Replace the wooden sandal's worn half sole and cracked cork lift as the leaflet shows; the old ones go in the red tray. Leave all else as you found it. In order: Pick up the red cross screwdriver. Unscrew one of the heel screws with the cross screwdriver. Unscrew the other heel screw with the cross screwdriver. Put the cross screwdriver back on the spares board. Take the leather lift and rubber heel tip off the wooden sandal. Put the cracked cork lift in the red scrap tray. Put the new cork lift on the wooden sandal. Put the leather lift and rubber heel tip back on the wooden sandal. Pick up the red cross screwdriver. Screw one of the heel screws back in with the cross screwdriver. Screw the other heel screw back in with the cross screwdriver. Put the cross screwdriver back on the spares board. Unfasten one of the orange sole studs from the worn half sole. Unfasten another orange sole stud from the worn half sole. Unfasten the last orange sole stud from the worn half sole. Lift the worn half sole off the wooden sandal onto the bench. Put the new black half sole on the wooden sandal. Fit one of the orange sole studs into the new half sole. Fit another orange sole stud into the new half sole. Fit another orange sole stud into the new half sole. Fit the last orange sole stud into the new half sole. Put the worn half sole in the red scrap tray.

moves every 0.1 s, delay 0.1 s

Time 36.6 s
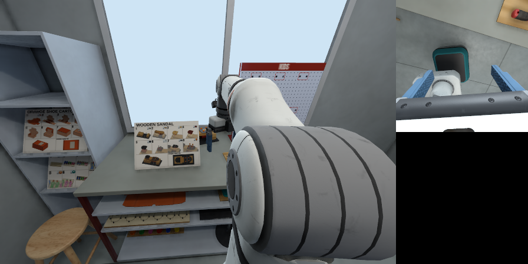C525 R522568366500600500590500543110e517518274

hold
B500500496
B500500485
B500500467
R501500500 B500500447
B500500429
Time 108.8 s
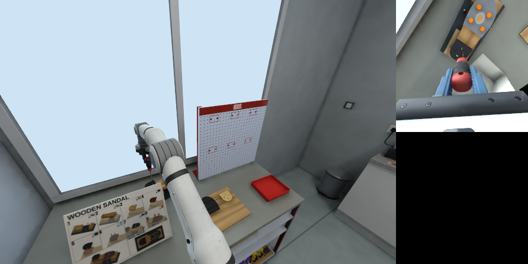C525 R419631419499600500592501461031e471560343

R503498501500563500500
R502499501500556500500
R501499501500545500500
R500499500500527500500
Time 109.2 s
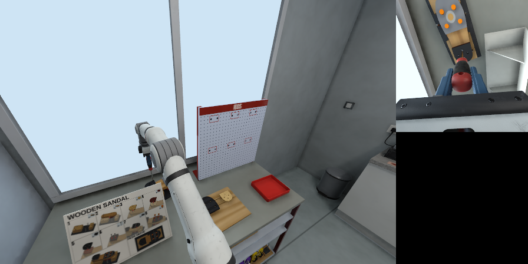C525 R420630420499600501531501405031e472560342

hold
hold
hold
R500502500500495500500
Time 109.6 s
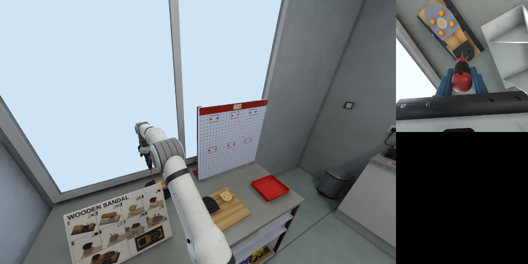C525 R420630420500600501507501400031e472560342

R499505499500490500500
R498509499500482500500
R497511499500476500500
R498512500500474500500
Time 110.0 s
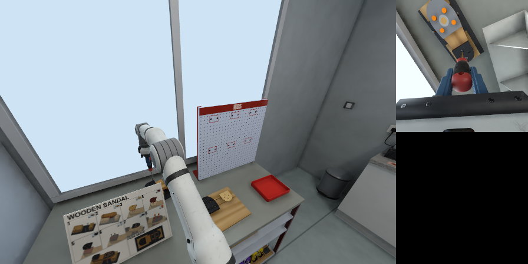C525 R420632420500600501520501402031e471560343

R498511500500476500500
R499508500500482500500
R499505500500488500500
R500504500500494500500
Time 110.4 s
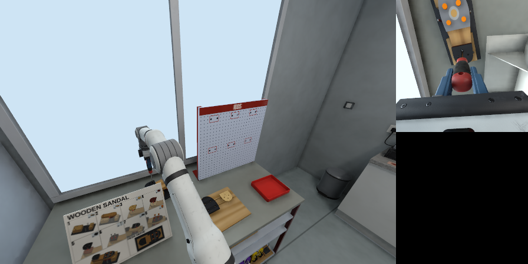C525 R419637420499600500551501414031e471562343

R500505500
R500505499
R500504499
hold
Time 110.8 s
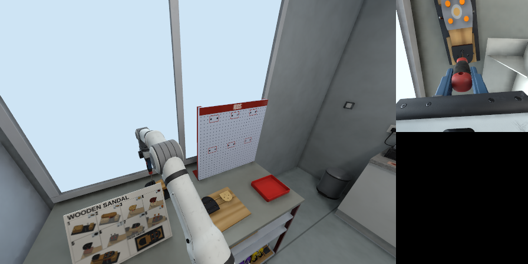C525 R419639420499600500555501417031e470562344

hold
R500503500
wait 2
R500503500500487500500
R500502500500472500500
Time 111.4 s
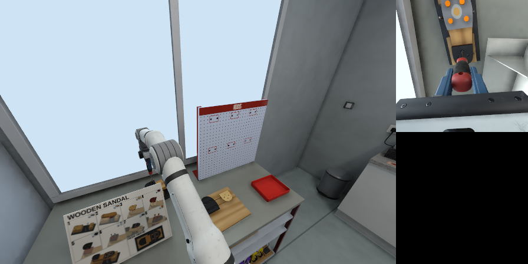C525 R419639420499600501556501417031e470562344

R500502500500455500500
R500502500500443500500
R500502500500436499500
R500502500500435499500
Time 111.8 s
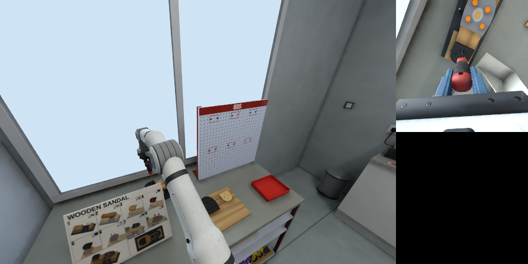C525 R419639420499600500595501469031e470562344

R500502500500435499500
R501502500500435500500
R501502500500435500500
R500502500500435499500
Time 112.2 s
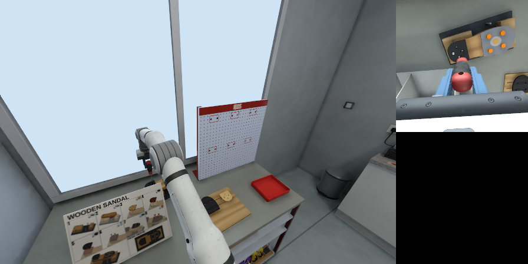C525 R419639420499600499584501555031e470563344

R500502500500435499500
R500502500500435499500
R501502500500435500500
R501502500500435500500
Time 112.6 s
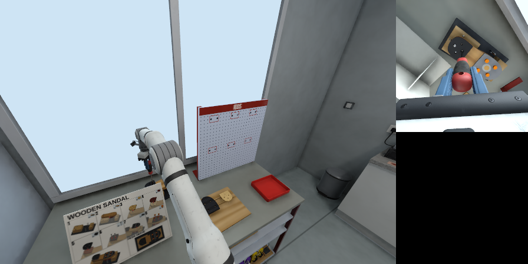C525 R419639420500600499509501600031e470563344

R500502500500435500500
R500502500501435499500
R500502500501435499500
R500502500500436500500
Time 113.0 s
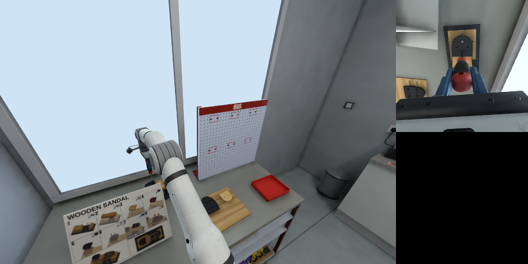C525 R419639420501600500428500569031e470563344

R501502501500436500500
R500502501500437500500
R500502500500446500500
R500502500500460500500
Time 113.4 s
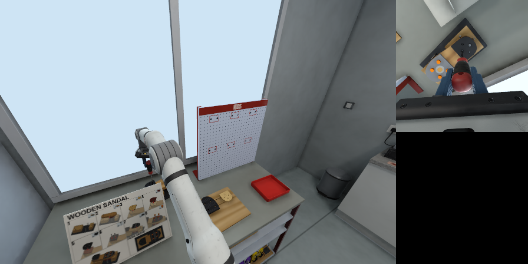C525 R419639420500600500401500489031e470563344

R500502500500477500500
hold
hold
hold
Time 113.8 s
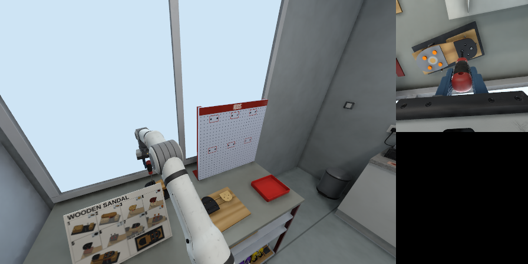C525 R419639420500600501408501462031e470563344

R500498500500502500500
R500493500500508500500
R500493500500524500500
R501495499500540500500
R501499500500554500500
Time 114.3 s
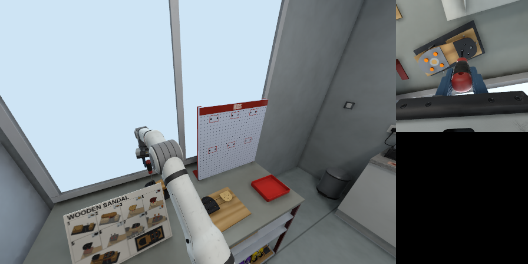C525 R419637420501600501403501475031e470562343

R500499500500560500500
R500499500500563500500
R500499499500564500500
R500500500500565500500
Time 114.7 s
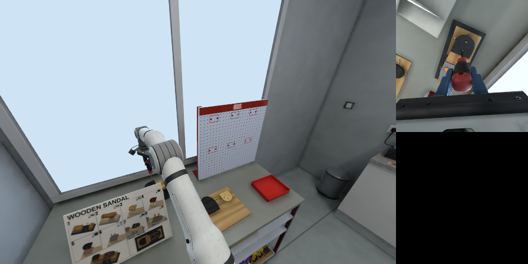C525 R419637420501600500415501552031e470563344

R501500500500565500500
R501500499500564500500
R500500499500564500500
R500499499500564500500
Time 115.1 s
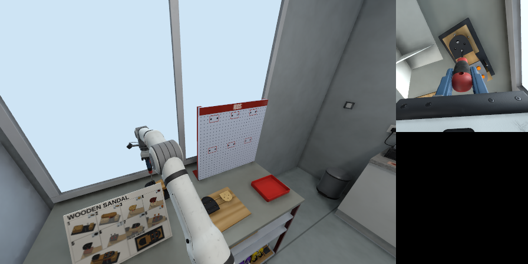C525 R419637420501600500488500599031e470563344

R500499500500565500500
R500499500500565501500
R500500500500564501500
R500500500500564501500
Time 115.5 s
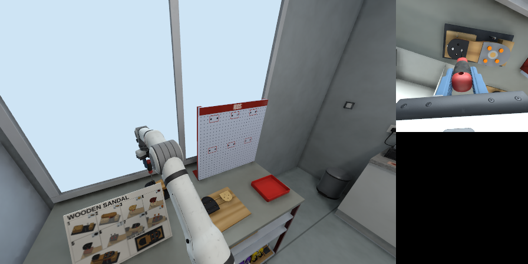C525 R419637420500600500570500571031e470563344

R500499500500564500500
R500499500500565500500
R500499499500565501500
R500500499500564501500
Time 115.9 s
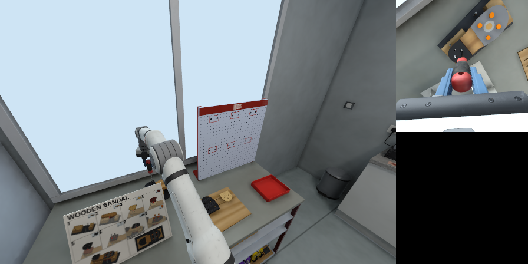C525 R419637420500600500599500490031e470563344

R500499500500563501500
R500499500499559500500
R500500500500552500500
R500502500500532500500
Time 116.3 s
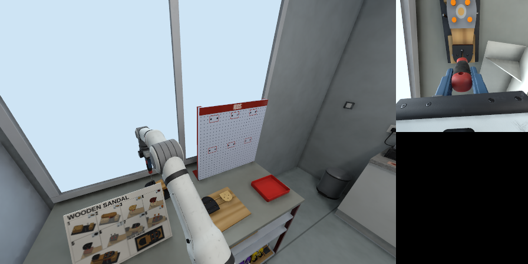C525 R419637420499600500556501417031e471562343

R500504500500513500500
R500506500
R501505500500497500500
R501503499500479500500
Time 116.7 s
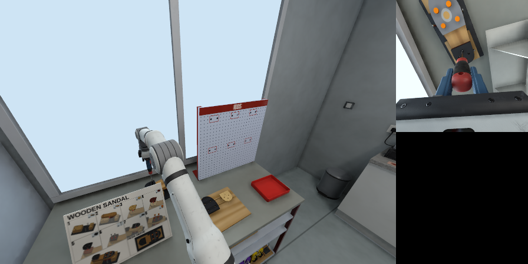C525 R419639420499600500530500405031e470563344

R500502499500459500500
R500502500500444499500
R500502500500438499500
R500502500500435500500
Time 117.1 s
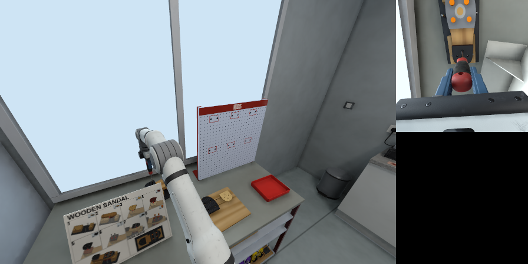C525 R419639420499600500570501429031e470563344

R501502500500435500500
R500502500500435499500
R500502499500435499500
R500502499500434499500
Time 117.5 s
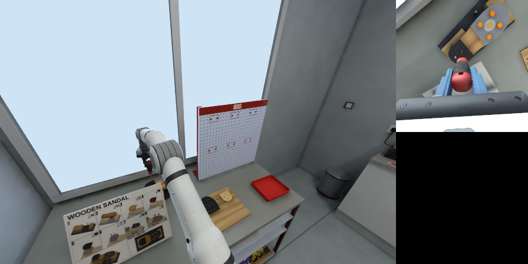C525 R419639420499600499600501510031e470563344

R501502500500434500500
R501502500500435500500
R501502500500435499500
R500502500501435499500
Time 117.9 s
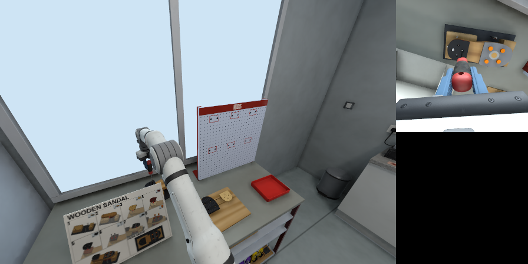C525 R419639420500600499554501584031e470563344

R500502500501434499500
R500502500500434499500
R500502500500435499500
R500502500501435500500
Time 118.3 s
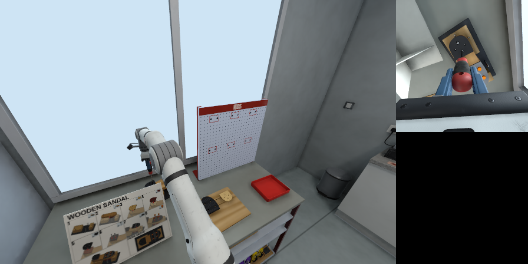C525 R419638420500600500468500595031e470563344

R501502500501435500500
R500502500500434500500
R500502501500435499500
R500502500500439500500
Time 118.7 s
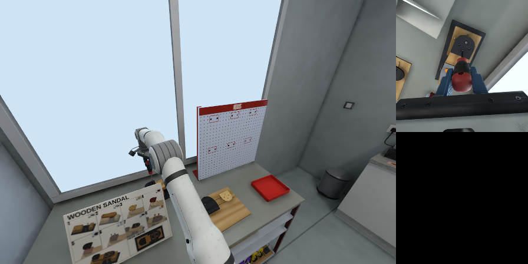C525 R419638420500600500406500534031e470563344

R500502500500447500500
R500498500500468500500
R500493500500492500500
R500493500500519500500
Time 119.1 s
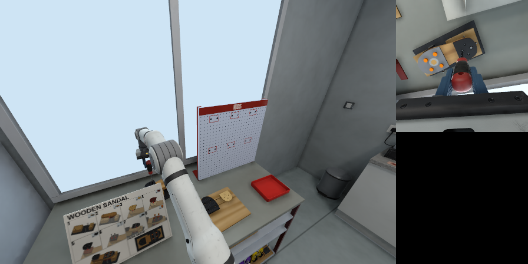C525 R419638420500600501406501466031e470563344

R501495500500540500500
R500499500500554500500
R500500500500561500500
R500499499500563500500
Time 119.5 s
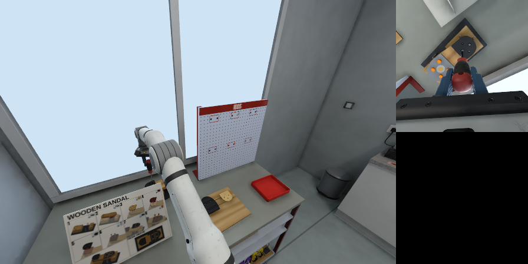C525 R419637420501600500401501511031e470562343

R501499499500564500500
R500500500500564500500
R500500500500565500500
R500500500500564500500
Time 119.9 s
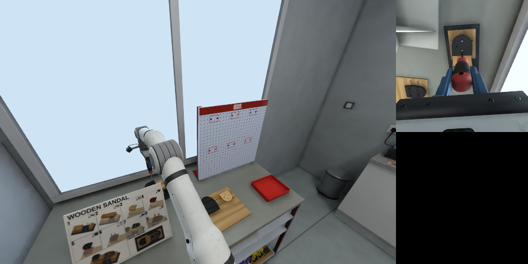C525 R419637420501600500446500584031e470563344

R500499499500564500500
R500499499500564500500
R500499499500565501500
R500500500500565501500
